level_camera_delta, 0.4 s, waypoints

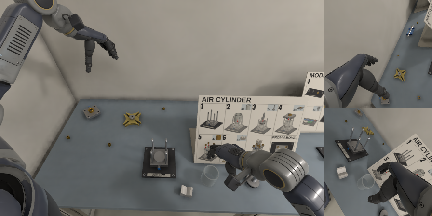R 202 545 245, 0 100 0, -40 1 92, 84, tips 15 -2 124, 24 96 125, 7 96 125, -10 40 66, -22 39 59. L -214 291 520, 0 100 0, -61 0 -79, 96, tips 15 12 123, 21 -106 124, 4 -106 125, -13 -107 122, -28 -104 102. Base. Head 15 45. Camera 667, 0 71 70, 100 0 0

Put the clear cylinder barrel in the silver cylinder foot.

R479519506500498500499t500500500m500500500r500500500l500500500 L500499500501500500500 B500500500 E500499
